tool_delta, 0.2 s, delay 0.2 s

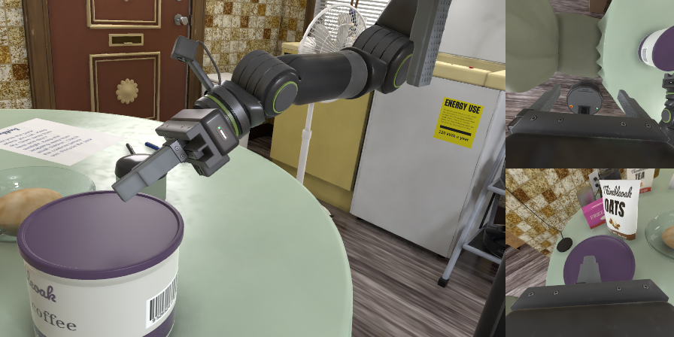R -116 215 428, -68 50 -53, -45 28 85, 0. L 167 42 267, 0 100 0, -72 0 69, 110. Camera 386, 4 39 92, 100 -10 0

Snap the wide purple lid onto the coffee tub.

R503500519485484478500 L500500500500500500500
